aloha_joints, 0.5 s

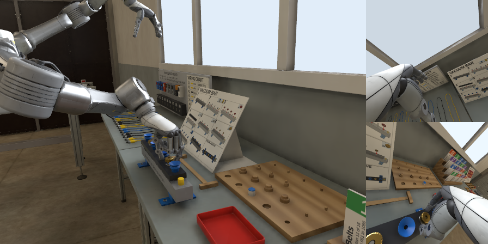R joints 7 82 -32 129 32 -89 113, 476 -524 100, 0 0 -100, 48 -88 0, 22, tips 14 24 134, 17 77 135, 7 47 80, -11 44 71. L joints 111 36 -67 69 -102 90 -124, 674 -29 506, 0 0 -100, -100 0 0, 104, tips 9 10 133, 25 -112 135, 6 -113 135, -11 -113 131. Torso joints 755. Camera 85 -1242 415, 51 82 -24, 84 -54 -5
[1.938, 0.636, -1.162, 1.205, -1.783, 1.573, -2.165, 1.00, 0.009, 0.010, 0.133, 0.025, -0.112, 0.135, 0.006, -0.113, 0.135, -0.011, -0.113, 0.131, 0.117, 1.433, -0.554, 2.251, 0.562, -1.550, 1.967, 0.21, 0.014, 0.024, 0.134, 0.017, 0.077, 0.135, 0.007, 0.047, 0.080, -0.011, 0.044, 0.071, 0.755]

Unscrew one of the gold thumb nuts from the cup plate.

[1.938, 0.635, -1.162, 1.206, -1.783, 1.572, -2.164, 1.00, 0.009, 0.010, 0.133, 0.025, -0.112, 0.135, 0.006, -0.113, 0.135, -0.011, -0.113, 0.131, 0.127, 1.429, -0.561, 2.249, 0.567, -1.560, 1.961, 0.14, 0.015, 0.029, 0.134, 0.017, 0.073, 0.135, 0.007, 0.047, 0.080, -0.011, 0.044, 0.071, 0.755]
